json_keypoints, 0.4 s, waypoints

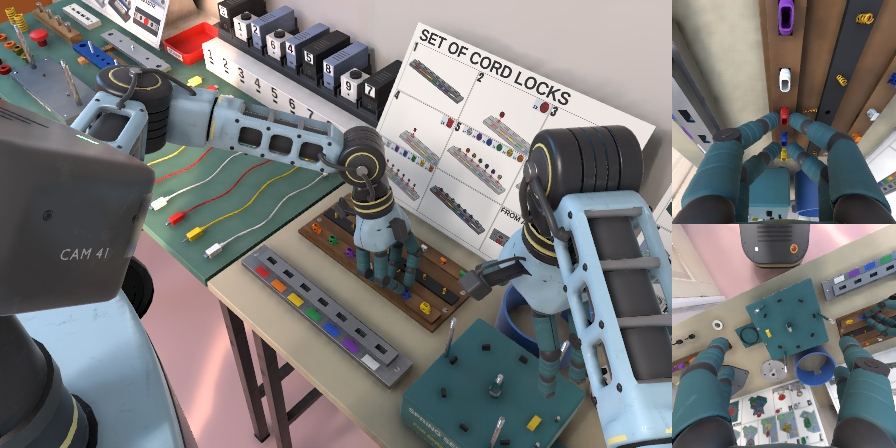R 471 56 249, 0 0 -100, 0 100 0, 112, tips 19 -66 131, 19 66 131, -19 66 131, -19 -66 131. L 462 309 36, 13 -32 -94, 93 37 0, 7, tips 19 12 132, 19 -11 132, -19 -10 131, -19 10 131. Base. Camera 158 -196 791, 26 63 -73, 92 -40 -2
{"right": {"points": [471.4, 55.8, 368.7, 471.2, -10.3, 248.8, 471.3, 121.4, 248.5], "thumb": [18.6, -65.8, 131.2], "index": [18.6, 65.7, 131.2], "middle": [-18.6, 65.7, 131.2], "ring": [-18.6, -65.7, 131.2]}, "left": {"points": [447.2, 347.2, 149.3, 474.9, 314.4, 36.4, 450.0, 304.4, 36.5], "thumb": [18.6, 12.1, 131.6], "index": [18.6, -10.9, 131.8], "middle": [-18.6, -10.2, 131.4], "ring": [-18.6, 10.2, 131.4]}, "base": [0.0, 0.0, 0.000]}

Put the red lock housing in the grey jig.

{"right": {"points": [471.8, 56.0, 368.5, 471.6, -10.0, 248.5, 471.8, 121.7, 248.4]}, "left": {"points": [444.1, 349.8, 170.4, 468.9, 315.9, 57.5, 450.3, 308.5, 57.4], "thumb": [18.6, 5.3, 128.6], "index": [18.6, 0.0, 126.9], "middle": [-18.6, -0.3, 127.6], "ring": [-18.6, 0.3, 127.6]}, "base": [-0.1, 0.0, 0.000]}
